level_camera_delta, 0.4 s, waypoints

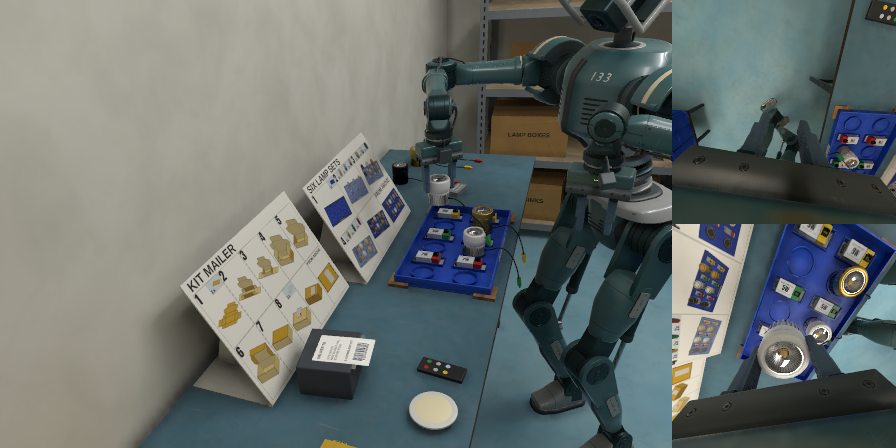R 212 601 1298, 0 100 0, 97 0 26, 58. L 453 548 931, 0 100 0, -85 0 53, 39. Base. Camera 1605, -5 47 88, 100 10 0

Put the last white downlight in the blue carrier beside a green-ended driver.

R461580518500500500494 B500500500
